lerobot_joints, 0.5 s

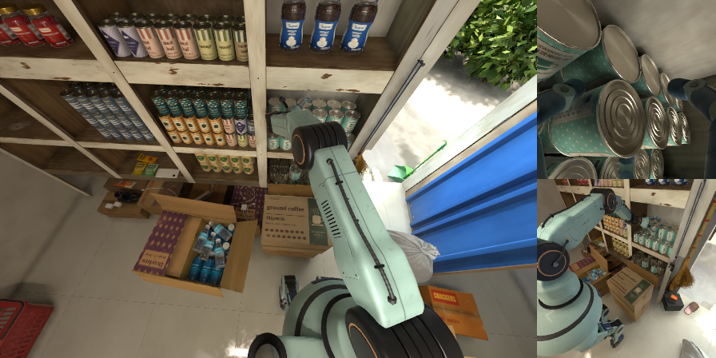R joints -18 66 54 87 -52 1, 796 67 497, 73 -58 -37, -40 -80 46, 93, tips 0 -55 146, 47 27 146, -47 28 146. Torso joints 288. Base. Camera 40 213 1079, 52 2 -85, 4 -100 0
{"j1.pos": -18.3, "j2.pos": 65.9, "j3.pos": 54.1, "j4.pos": 87.3, "j5.pos": -52.1, "j6.pos": 1.0, "grip.pos": 65, "thumb_x.pos": 0.0, "thumb_y.pos": -54.5, "thumb_z.pos": 146.2, "index_x.pos": 47.0, "index_y.pos": 26.9, "index_z.pos": 146.5, "middle_x.pos": -47.4, "middle_y.pos": 27.6, "middle_z.pos": 146.5, "t1.pos": 288.0, "forward.pos": 0.0, "left.pos": 0.0, "turn_left.pos": 0.0}

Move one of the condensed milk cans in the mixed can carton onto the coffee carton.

{"j1.pos": -20.0, "j2.pos": 62.7, "j3.pos": 60.4, "j4.pos": 85.9, "j5.pos": -53.8, "j6.pos": 4.8, "grip.pos": 66, "thumb_x.pos": 0.0, "thumb_y.pos": -54.3, "thumb_z.pos": 146.2, "index_x.pos": 47.8, "index_y.pos": 27.0, "index_z.pos": 146.2, "middle_x.pos": -47.8, "middle_y.pos": 27.9, "middle_z.pos": 146.6, "t1.pos": 288.0, "forward.pos": 0.2, "left.pos": -0.1, "turn_left.pos": 0.0}
